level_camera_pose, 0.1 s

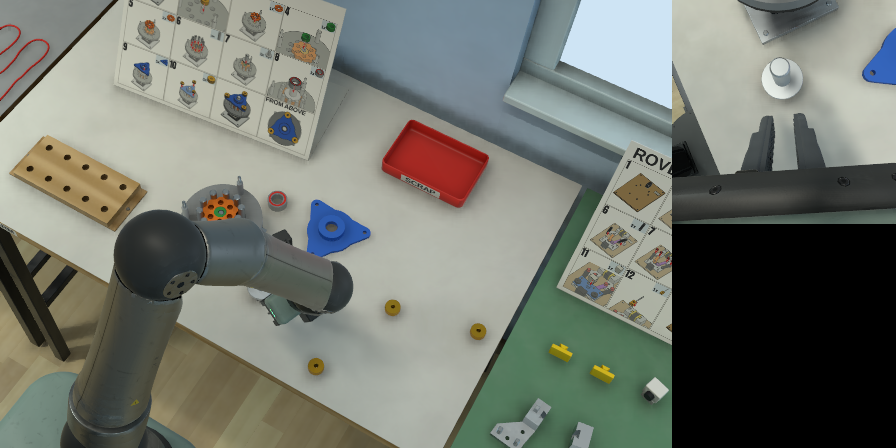R -39 1413 709, -30 88 36, 77 0 64, 18. Base. Camera 2303, 3 86 52, 100 -3 0
R490853427470588536577500564018 B500500500

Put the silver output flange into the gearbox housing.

R489854428475592530577501564036
